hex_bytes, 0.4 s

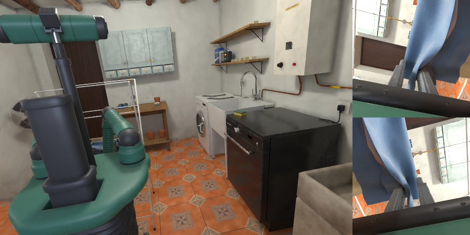R -557 529 1309, -14 0 99, 0 -100 0, 26. L -753 530 1282, -14 0 99, 0 100 0, 26. Base. Camera 1340, -3 27 96, 99 10 0

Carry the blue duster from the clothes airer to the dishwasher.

7FA87D7EB7EE800803FFF7FD77B7E48018017FFFFF800800800
